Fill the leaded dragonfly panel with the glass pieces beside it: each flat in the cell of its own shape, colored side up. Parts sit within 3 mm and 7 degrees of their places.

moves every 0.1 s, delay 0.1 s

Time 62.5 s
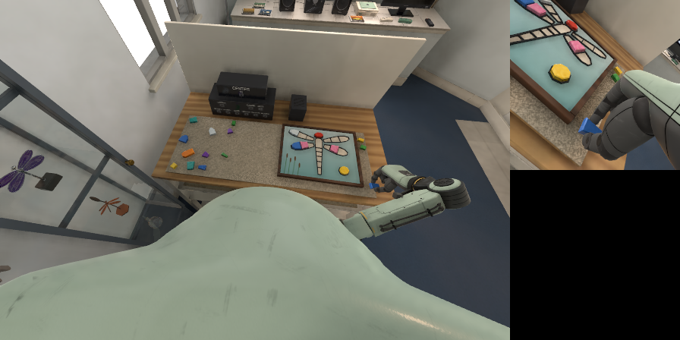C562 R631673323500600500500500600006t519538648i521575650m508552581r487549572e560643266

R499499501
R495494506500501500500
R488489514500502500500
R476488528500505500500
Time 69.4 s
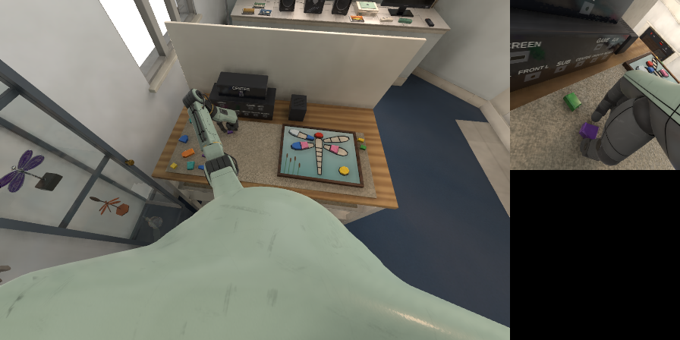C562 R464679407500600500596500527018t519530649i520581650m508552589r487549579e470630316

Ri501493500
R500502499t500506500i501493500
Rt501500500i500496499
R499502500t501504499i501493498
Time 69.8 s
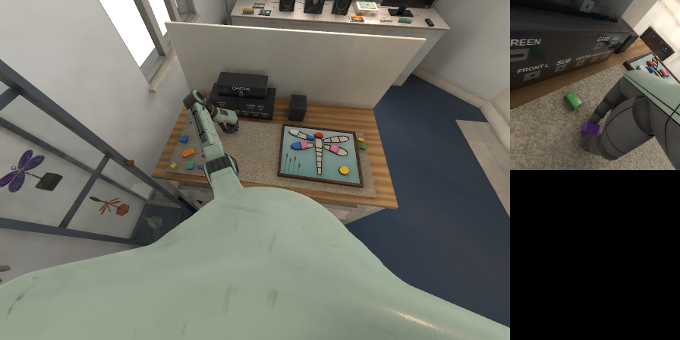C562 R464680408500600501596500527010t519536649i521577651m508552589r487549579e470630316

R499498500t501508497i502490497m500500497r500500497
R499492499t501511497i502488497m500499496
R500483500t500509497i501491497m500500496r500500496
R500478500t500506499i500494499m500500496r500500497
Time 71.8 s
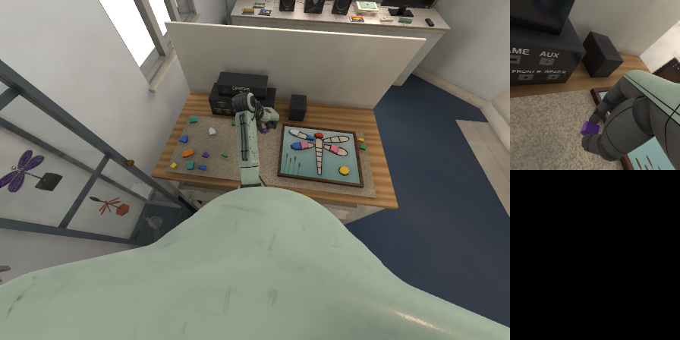C562 R512667397500600500583500556009t519536649i521575650m509554577r487551568e496649300

R562500486500489499500
R562500487500489499500
R562500486500489500500
R563500486500489500500
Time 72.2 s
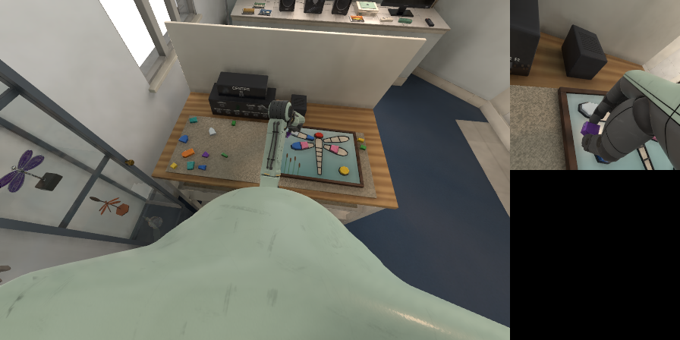C562 R543667391500600500570501571009t519536648i521575650m509554576r487552568e509652293

R563500486501489499500
R562500487501489499500
R561501487500489500500
R558505487500489500500
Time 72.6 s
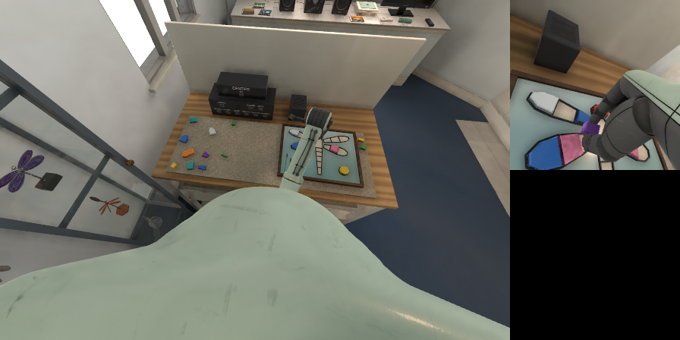C562 R571667385500600500557500582009t519536648i521575650m509554576r487552568e522652290

R553509488501490500500
R538511491501494499500
R521510495500497499500
R507507498
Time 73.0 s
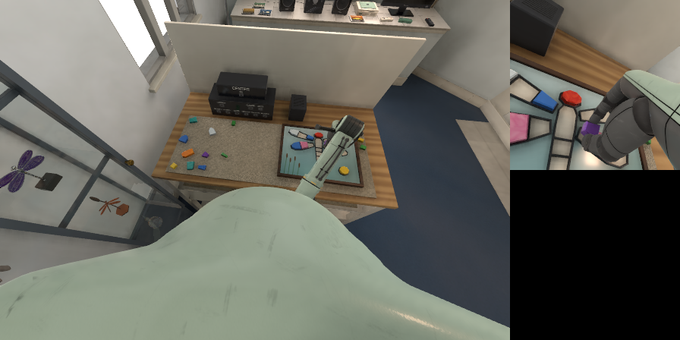C562 R591671380499600500546500589009t519536648i521575650m509554576r487552568e533649289

hold
Rt502507498i501494498m500500499r500500499
Rt501505499i500496499m500499500r500499500
Rm500499502r500499502
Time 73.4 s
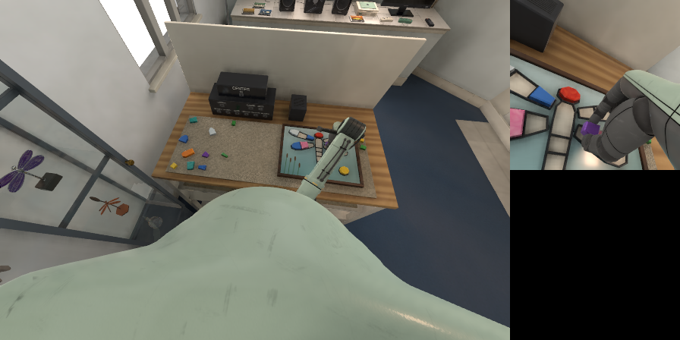C562 R592673380500600500545500589010t520536648i521575650m509554576r487552568e534649289

R500503500m500499503r500499503
R500506500m499500503r500499503
R500507500
R500507500
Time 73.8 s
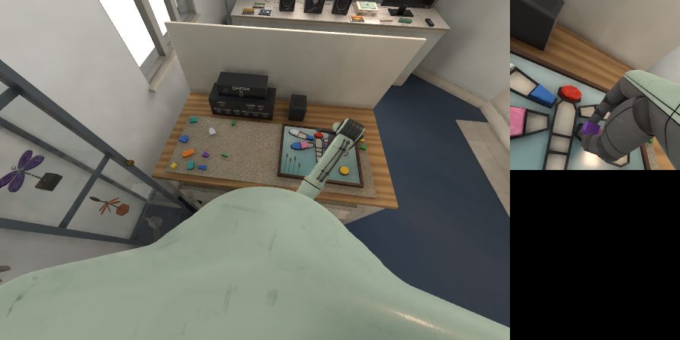C562 R592674380500600500546500589009t520536648i521576650m508553579r487550570e534649288

R500506500
R500505500
R500503500t501504499m500500501
R500502500
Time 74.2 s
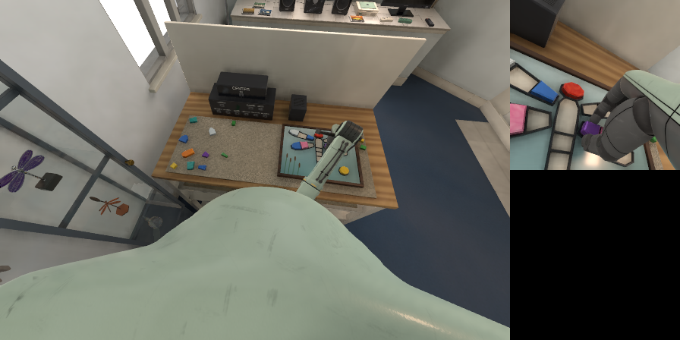C562 R592677380500600500546500589009t520536648i521576650m508553579r487550571e533650288

Rt500502500i500498500
R500500500t500501500i500501500m500500499
R500499500t500499500
Ri500501500
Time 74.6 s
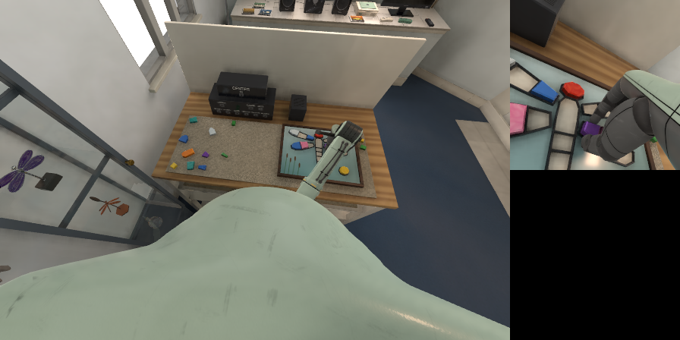C562 R592677380500600500546500589010t520535649i521576651m508553580r487550571e533650287

Rt500499500i500501500
Rt500498500i499503500
Rt500497500i499504500
Rm500500502r500499502
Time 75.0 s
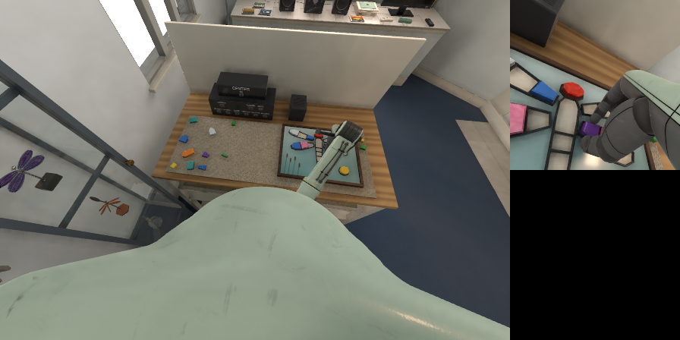C562 R592677380500600500546500589014t519533649i520579651m508553579r487550571e533650288

Rt500499500r500499505
R500493500m500500503r500499506
R499486500
R494483499m500500503r500500502
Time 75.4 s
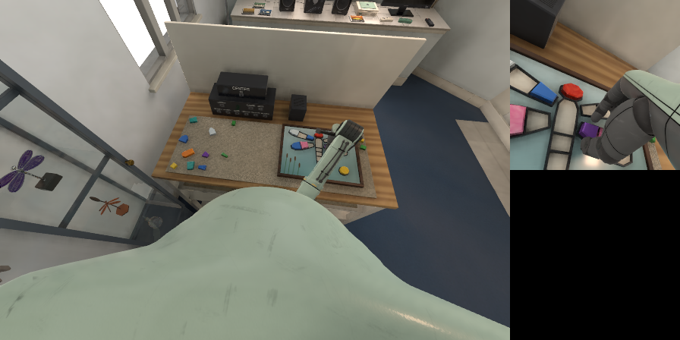C562 R592676380500600500546500589017t519532649i520581651m508553581r487549576e533649288

R486485498t500501500i500496499m500500508r500500503
R468487496i500497499
R450489494500501500500t500504499i501494499m500500504r500500501
R439493492t500501500i500500501m500500501
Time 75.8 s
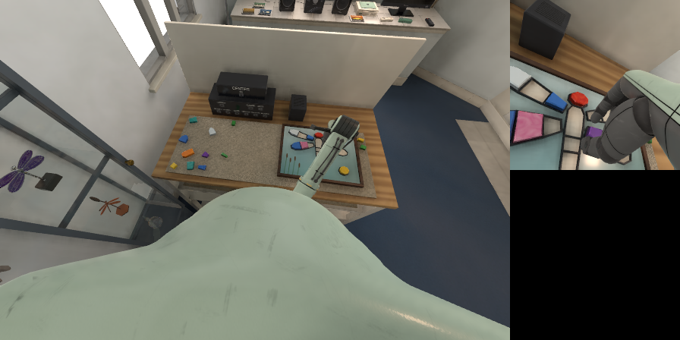C562 R585669379500600500546500589014t519532649i520579650m508553588r487549580e530651287

R435497492500501500500t500499500i500501500
R434500492499502501500t500503500i500497499
R434500492t500499500i500498500
R435500492499501501500t500499500i500501500
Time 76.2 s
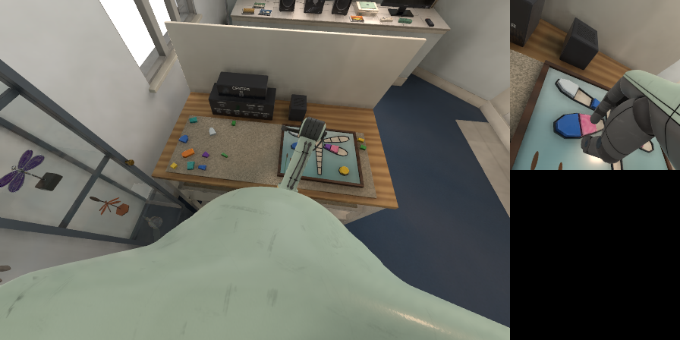C562 R554667375501600501548499587011t519535648i521576650m508553589r487549579e517657281

R435500492500501501500t500504499i500497499m500500499r500500499
R434501492500501501500t501509498i501493498m500500496r500500496
R434501492499501501500t501511498i501491498
R434501491499502501500t501507499m500500496r500500496
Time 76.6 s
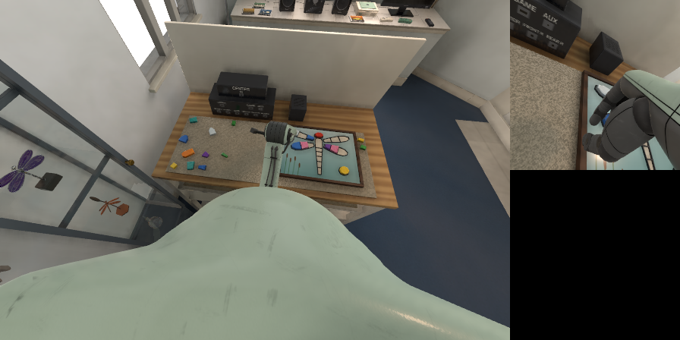C562 R525667371501600501550499586003t520540647i521572648m508553587r487549577e505660274

R434500492t499494502i499507502m500500504r500500503
R434500492499501501500m500499504r500500505
R435500492499501501500i499507502m500500503r500500504
R435501492499501501500m500500501
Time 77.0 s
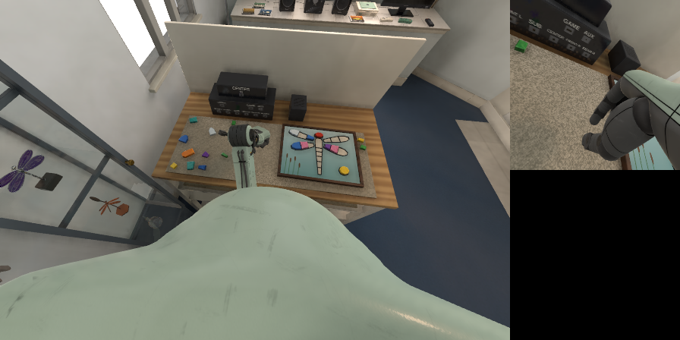C562 R496666367501600501553499585008t519537649i521576650m508552589r487549579e497661271

R434502492499501501500
R438505492499501501500
R444509493500501501500
R460512495
